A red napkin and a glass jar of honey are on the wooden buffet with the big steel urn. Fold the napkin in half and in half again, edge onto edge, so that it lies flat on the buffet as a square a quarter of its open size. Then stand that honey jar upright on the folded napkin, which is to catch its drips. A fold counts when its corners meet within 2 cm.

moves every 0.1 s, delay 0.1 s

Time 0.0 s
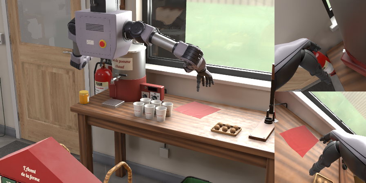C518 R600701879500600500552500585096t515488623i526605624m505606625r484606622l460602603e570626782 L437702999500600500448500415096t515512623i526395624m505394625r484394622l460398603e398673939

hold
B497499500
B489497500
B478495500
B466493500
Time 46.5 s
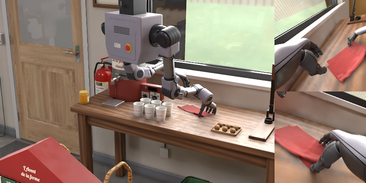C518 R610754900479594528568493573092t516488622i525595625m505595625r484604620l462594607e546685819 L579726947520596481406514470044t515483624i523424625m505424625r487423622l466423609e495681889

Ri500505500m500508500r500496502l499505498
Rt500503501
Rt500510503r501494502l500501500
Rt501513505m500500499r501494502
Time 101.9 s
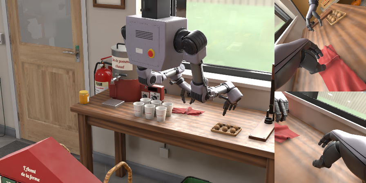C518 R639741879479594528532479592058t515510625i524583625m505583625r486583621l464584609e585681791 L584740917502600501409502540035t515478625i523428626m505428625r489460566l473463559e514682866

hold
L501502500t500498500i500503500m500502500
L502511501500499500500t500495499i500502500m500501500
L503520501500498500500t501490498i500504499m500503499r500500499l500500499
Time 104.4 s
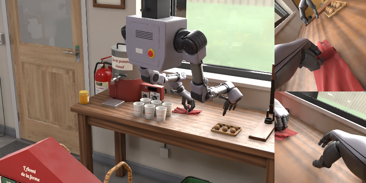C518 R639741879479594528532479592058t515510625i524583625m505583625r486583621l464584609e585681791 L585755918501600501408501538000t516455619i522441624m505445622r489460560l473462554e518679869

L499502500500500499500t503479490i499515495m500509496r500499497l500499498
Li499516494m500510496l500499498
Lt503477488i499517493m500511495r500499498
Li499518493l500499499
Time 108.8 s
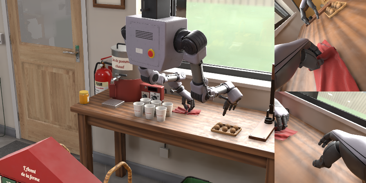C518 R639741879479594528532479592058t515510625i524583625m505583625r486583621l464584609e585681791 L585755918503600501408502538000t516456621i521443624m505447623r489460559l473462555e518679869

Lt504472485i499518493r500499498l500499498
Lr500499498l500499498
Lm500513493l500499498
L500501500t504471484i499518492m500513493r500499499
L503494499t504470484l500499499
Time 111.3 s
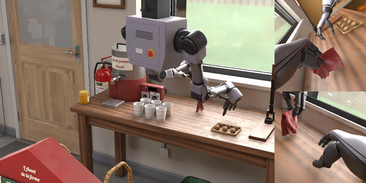C518 R639741879479594528532479592058t515510625i524583625m505583625r486583621l464584609e585681791 L605726914506600498408506538000t516456623i521443625m505447624r488457556l472460551e530675866

hold
hold
hold
hold
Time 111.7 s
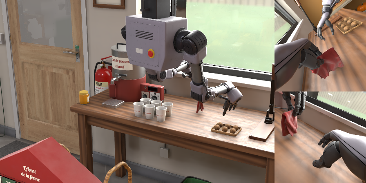C518 R639741879479594528532479592058t515510625i524583625m505583625r486583621l464584609e585681791 L605726914506600498408506538000t516456623i521443625m505447624r488457556l472460551e530675866

hold
hold
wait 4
L492507503498500496500
L484515507497500493500
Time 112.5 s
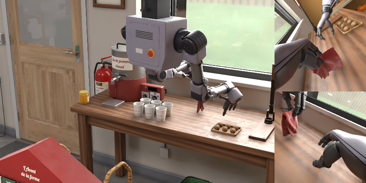C518 R640741878479594528532479592058t515510625i524583625m505583625r486583621l464584609e585681791 L604728915509599496408510538000t516456623i521443625m505447624r488457556l472460551e528676867

L476523510496500492500
L475524510497500492500
L474525510497500492500
L473525510497500493500
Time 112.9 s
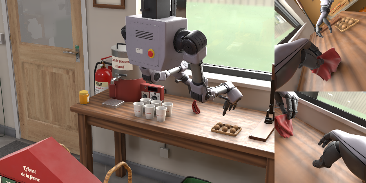C518 R640741879479594528532479592058t515510625i524583625m505583625r486583621l464584609e585681791 L595736918519598492410520538000t516456623i521443625m505447624r488457556l472460551e517678872

L474525511498500494500
L477523510498500495500
L480521508498500496500
L482520508
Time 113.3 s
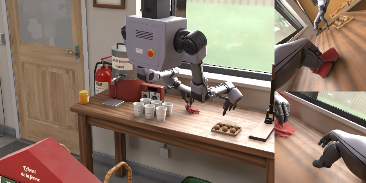C518 R639741879479594528532479592058t515510625i524583625m505583625r486583621l464584609e585681791 L585746922526596489411528537000t516456623i521443625m505447624r488457556l472460551e511677878

L483519507499500498500
L485517506499500498500
L490510504
hold
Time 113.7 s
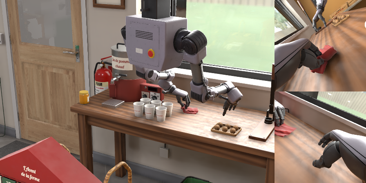C518 R639742879479594528532479592058t515510625i524583625m505583625r486583621l464584609e585681791 L580753925528595488412531536000t516456623i521443625m505447624r488457556l472460551e510675882

hold
hold
hold
Lt503480490i499513494m500508495r500501502l500501502
Lt500500498i500500498m500495499r500503506l500501504
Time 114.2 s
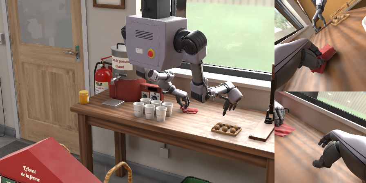C518 R639741879479594528532479592058t515510625i524583625m505583625r486583621l464584609e585681791 L580753925528595488412530536000t516456623i521443625m505447624r488457556l472460551e510675882

Lt499515502i501491500m500486501r500502506l501502507
Lt499519502i501489500m500485501r500501506l500502507
Lt500518503i501490501m500489502r500500505
Lt500507501m500496501
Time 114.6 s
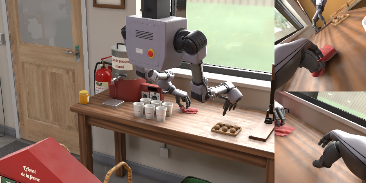C518 R639741879479594528532479592058t515510625i524583625m505583625r486583621l464584609e585681791 L580753925528595488412530536027t515474624i522432625m505432625r489460565l473463559e510675882

Li500499500
L499500501m500501500
L492496503i500501500
L486490506
L489481504502498504500
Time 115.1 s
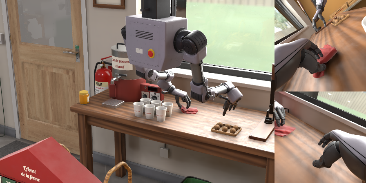C518 R640741879479594528532479592058t515510625i524583625m505583625r486583621l464584609e585681791 L578751925528595488412530536027t515474625i522432625m505432625r489459566l473463559e507676882

L497472501503495508500t500501500i500498500m500498500
L505461497503494510500t500502500
L505454498503494511500t500501500m500499500
L504450499503494510500t500504500i500496500m500496500
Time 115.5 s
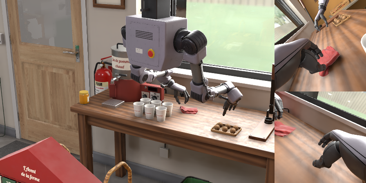C518 R639742878479594528532479592058t515510625i524583625m505583625r486583621l464584609e585681791 L576736926516599494406517531030t515476625i522431625m505431625r489459566l473463559e501681874

L501453500503495509500t500501500i500499500m500499500
L500463500502496507500t500504500i500496500m500496500
L500473500501497505500t500506500i500495500m500495500
L500485500t500505500
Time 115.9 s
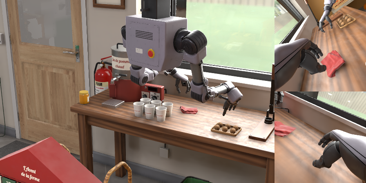C518 R640741879479594528532479592058t515510625i524583625m505583625r486583621l464584609e585681791 L576721926507600499403507525036t515478625i523428625m505428625r489459566l473463559e502682872

L500495500500500501500
hold
hold
L499509500498500497500t500496500i500502500m500502500
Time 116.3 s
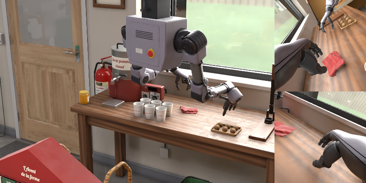C518 R639741879479594528532479592058t515510625i524583625m505583625r486583621l464584609e585681791 L576719926505600499403506525043t515482625i523424625m505424625r489459566l473463559e503681872

L497519499496499493500t500493500i500505500m500505500
L494528498493499490500m500505500
L493532498492499488500t500495500i500505500m500505500
L493534499492499487500i500505500m500505500
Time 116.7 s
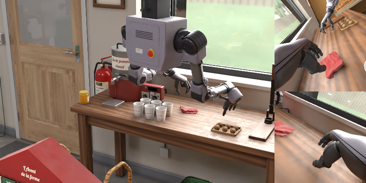C518 R639742878479594528532479592058t515510625i524583625m505583625r486583621l464584609e585681791 L575729925517598490405519523032t515475625i523429625m505429625r489459566l473463559e497681874

L494533498492498486500t501493498i500503499m500503499
L495530498493499488500t500499500i500501500m500501500
L497525498495499492500i500501500m500501500
L500523499
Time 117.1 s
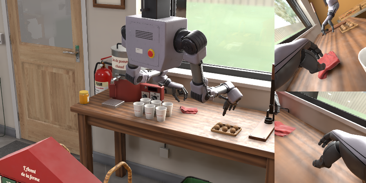C518 R639742879479594528532479592058t515510625i524583625m505583625r486583621l464584609e585681791 L573741924532593481409536519026t515473624i522432625m505432625r489459566l473463559e494680877

L503521498
L504520497500500499500
L503518498
L503515498
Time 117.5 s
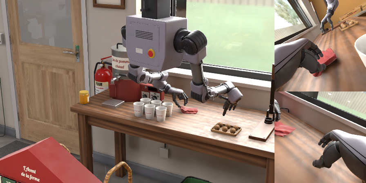C518 R639741879479594528532479592058t515510625i524583625m505583625r486583621l464584609e585681791 L575749923534592481409538518026t515474625i522433625m505433625r489459566l473463559e499679879

L503511498
L503506499
hold
hold
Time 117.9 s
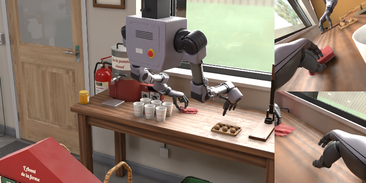C518 R639741879479594528532479592058t515510625i524583625m505583625r486583621l464584609e585681791 L576752923534592481409538518026t515474625i522433625m505433625r489459566l473463559e502678879

Lt500497500m500501500
Lt500494500i500504500m500505500
hold
Lt500494500i500504500m500505500
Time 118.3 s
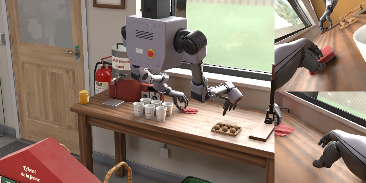C518 R639741879479594528532479592058t515510625i524583625m505583625r486583621l464584609e585681791 L576752923534592481409538518018t515469625i522436625m505437625r489459566l473463559e502678879

Lt500495500i500504500m500505500
Lt500495500i500504500m500505500
Lt500495500i500504500m500505500
Lt500494500i500504500m500505500
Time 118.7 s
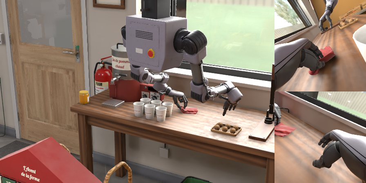C518 R639741879479594528532479592058t515510625i524583625m505583625r486583621l464584609e585681791 L576752923534592481409538518007t515463625i522440625m505442625r489459566l473463559e502678879

Lt500494500i500504500m500505500
Lt500494500i500504500m500505500
Lt500494500i500505500m500505500
Lt500493499i500505500m500506499
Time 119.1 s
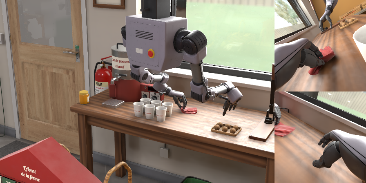C518 R639741879479594528532479592058t515510625i524583625m505583625r486583621l464584609e585681791 L576752923534592481409538518000t515459626i521444626m505446626r489459566l473463559e502678879

Lt500494499i499506500m500507499
Li499508499
Lm500504498
Lt502477493i499511496m500510494r500500499l500500499
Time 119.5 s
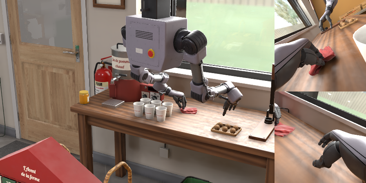C518 R639741879479594528532479592058t515510625i524583625m505583625r486583621l464584609e585681791 L576752923534592481409538518000t514461627i521447626m505448627r489459566l473463559e502678879

Lt504463485i499517493m500517490r500500497l500500497
Lt507453476i498523489m500522486
Lr500500497
Lr500500497l500500498
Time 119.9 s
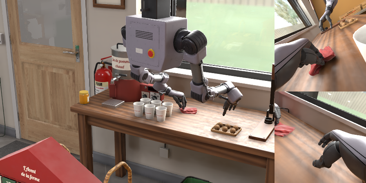C518 R639741879479594528532479592058t515510625i524583625m505583625r486583621l464584609e585681791 L576752923534592481409538518000t515459626i521446627m505448627r489459563l473463557e502678879

Ll500500498
Lr500500497l500500498
Ll500499498
Lr500499497l500499498
Ll500499498
Lr500499498l500499498
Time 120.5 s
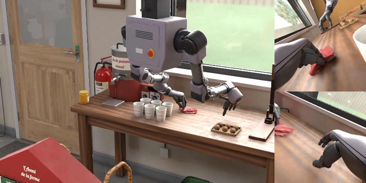C518 R639741879479594528532479592058t515510625i524583625m505583625r486583621l464584609e585681791 L576752923534592481409538518000t515459626i521446627m505448627r488458557l473461552e502678879

Lr500499498
Lr500499499l500499499
Lr500499499l500499499
hold
L504496498501501502500
L512486496504502505500
L521476493506503508500
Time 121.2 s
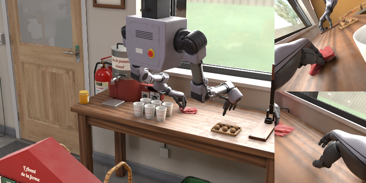C518 R639742879479594528532479592058t515510625i524583625m505583625r486583621l464584609e585681791 L576751922532593481409536520000t515459626i521446627m505448627r488457556l472460551e502679877

L525471491507503510500
L528470492507503510500
L531470492506503509500
L536470492506503508500
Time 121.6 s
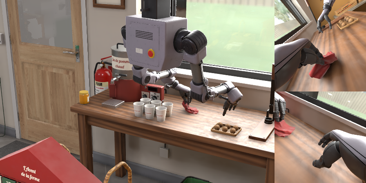C518 R639742879479594528532479592058t515510625i524583625m505583625r486583621l464584609e585681791 L588738919518598491406520527000t515459626i521446627m505448627r488457555l472460551e510681870

L538472493505502507500
L540475492504502507500
L541479491504502506500
L542484490503502504500
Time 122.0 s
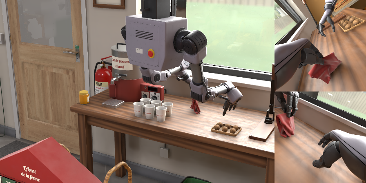C518 R639742879479594528532479592058t515510625i524583625m505583625r486583621l464584609e585681791 L602729916509600496405510530000t515459626i521446627m505448627r488457555l472460551e527676867

L542490488
L538495489
L533498489
L523500492
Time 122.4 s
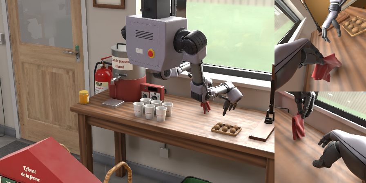C518 R640741879479594528532479592058t515510625i524583625m505583625r486583621l464584609e585681791 L619725911506600497405507532000t515459626i521446627m505448627r488457555l472460551e540669866

L512500496
L503500499
hold
hold
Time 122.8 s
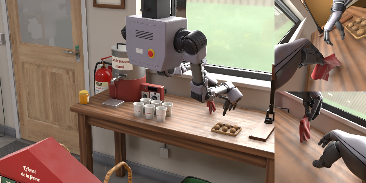C518 R639741879479594528532479592058t515510625i524583625m505583625r486583621l464584609e585681791 L623725910506600498405507532000t515459626i521446627m505448627r488457555l472460551e542667865

hold
hold
hold
hold
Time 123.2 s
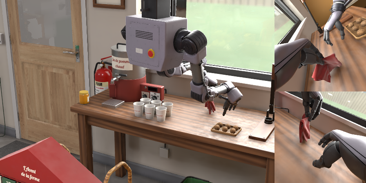C518 R639741879479594528532479592058t515510625i524583625m505583625r486583621l464584609e585681791 L623725910507600498405507532000t515459626i521446627m505448627r488457555l472460551e542667865

hold
hold
hold
hold
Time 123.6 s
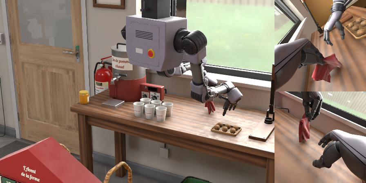C518 R639741879479594528532479592058t515510625i524583625m505583625r486583621l464584609e585681791 L622725910507600498405507532000t515459626i521446627m505448627r488457555l472460551e542667865

hold
hold
hold
hold
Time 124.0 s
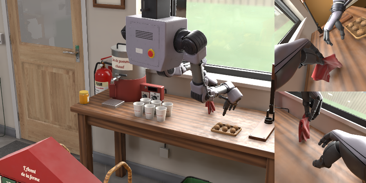C518 R639741879479594528532479592058t515510625i524583625m505583625r486583621l464584609e585681791 L622725910507600498405507532000t515459626i521446627m505448627r488457555l472460551e542667865

hold
hold
hold
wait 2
L501500504500501496500
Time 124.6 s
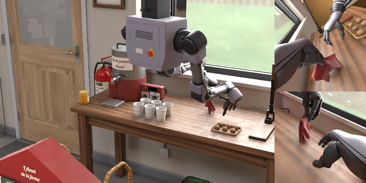C518 R639741879479594528532479592058t515510625i524583625m505583625r486583621l464584609e585681791 L622725910507600498405507532000t515459626i521446627m505448627r488457555l472460551e542667865

L502501509500502492500
L501502514499503488500
L502502515499504485500
L500504515499504483500
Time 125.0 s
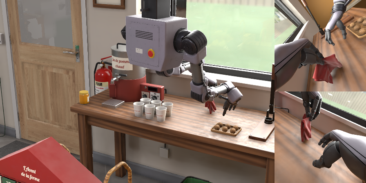C518 R639741879479594528532479592058t515510625i524583625m505583625r486583621l464584609e585681791 L624726914519598496408519535000t515459626i521446627m505448627r488457555l472460551e539667871

L496506513499503484500
L489510509499501486500
L484514505499500488500
L480516502499500491500
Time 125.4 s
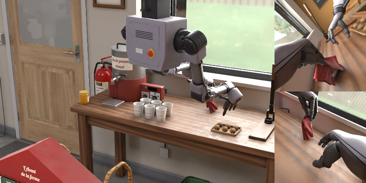C518 R640741879479594528532479592058t515510625i524583625m505583625r486583621l464584609e585681791 L622728919539592495415538537000t515459626i521446627m505448627r488457555l472460551e532669876

L478515502499500494500
L477512503
L476510503499501500500
L475510503
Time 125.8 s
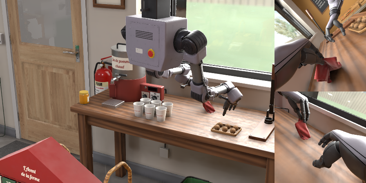C518 R639741878479594528532479592058t515510625i524583625m505583625r486583621l464584609e585681791 L612734920545589493418544537000t515459626i521446627m505448627r488457555l472460551e524673877

L475509503500500501500
L476510502500500502500
L480508501
L488505502500500501500
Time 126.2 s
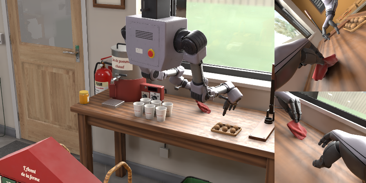C518 R639742878479594528532479592058t515510625i524583625m505583625r486583621l464584609e585681791 L603738921543590493417543537000t515459626i521446627m505448627r488457555l472460551e517676877

hold
hold
hold
hold
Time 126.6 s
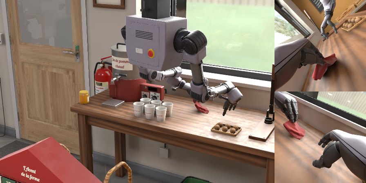C518 R640741879479594528532479592058t515510625i524583625m505583625r486583621l464584609e585681791 L601739921543590493417542537000t515459626i521446627m505448627r488457555l472460551e516676877

L493505500500500501500
L486510501500500502500
L480514502500500503500
L481513503501500503500
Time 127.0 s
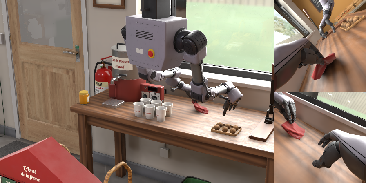C518 R639742879479594528532479592058t515510625i524583625m505583625r486583621l464584609e585681791 L596742921541591493416540537000t515459626i521446627m505448627r488457555l472460551e514677877

L483514502501500503500
L484515501501500503500
L486515502500500503500
L487515502500500503500
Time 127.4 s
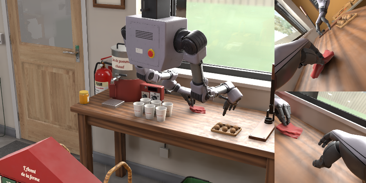C518 R639742878479594528532479592058t515510625i524583625m505583625r486583621l464584609e585681791 L589749922536593494414536537000t515459626i521446627m505448627r488457555l472460551e511677877

L489514502500500503500
L490513501501500503500
L494508501
L497503500500500501500
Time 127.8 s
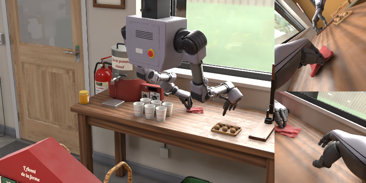C518 R639741879479594528532479592058t515510625i524583625m505583625r486583621l464584609e585681791 L585753923533594495413533537000t515459626i521446627m505448627r488457555l472460551e511677879

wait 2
Lt506456477i498523489m500521486
Lt504469486i499513494m500513491r500501502l500501502
Lt501494496i500500497m500498496r500501505l500501504
Lt501511499i501492499m500487499r500502509l501502508
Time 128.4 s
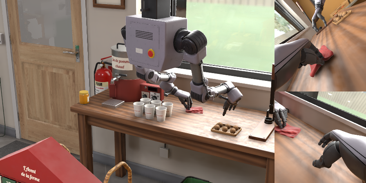C518 R639741879479594528532479592058t515510625i524583625m505583625r486583621l464584609e585681791 L585753923533594494413533537000t515459626i521445627m505447627r488458557l472461552e511677879

Lt500516498i501487499m500486499r500502508
Lt500518499m500487500r500501505
Lt500508500i501494500m500495500r500500502
Lm500500501r500500501
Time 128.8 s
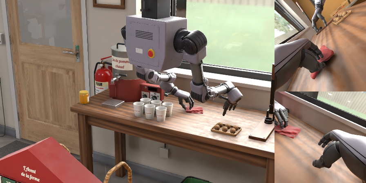C518 R639741879479594528532479592058t515510625i524583625m505583625r486583621l464584609e585681791 L585753923533594494413533537026t515473623i522432625m505432625r489460565l473462559e511677879

L499500500t500501501i500501500
L493496500m500501500
L487489501500500501500
L487479501500498506500
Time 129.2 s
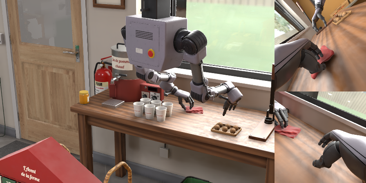C518 R640741879479594528532479592058t515510625i524583625m505583625r486583621l464584609e585681791 L584752923533594494413532537025t515473624i522433625m505434626r489460566l473462559e507678877

L493470501501496511500t500502500i500498500m500498500
L499460499501495514500t500504500i500496500m500496500
L500455497501494516500t500501500i500498500m500498500
L500458497501494514500t500503500i500496500m500496500
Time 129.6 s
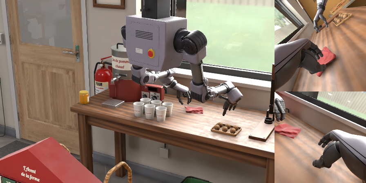C518 R640741878479594528532479592058t515510625i524583625m505583625r486583621l464584609e585681791 L580738923518598497407518533030t515476624i522431625m505431625r489460566l473462559e504682870

L501469498501496511500t500504500i500495500m500495500
L501483499
L501493500t500503500
hold
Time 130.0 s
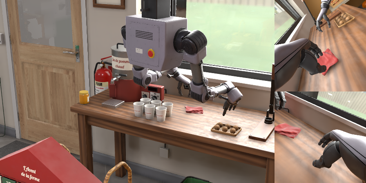C518 R640741879479594528532479592058t515510625i524583625m505583625r486583621l464584609e585681791 L580727922505600499404505528039t515480624i523426625m505426625r489460566l473462559e506682869

L500500500
B500501501
B500502509
B500503524
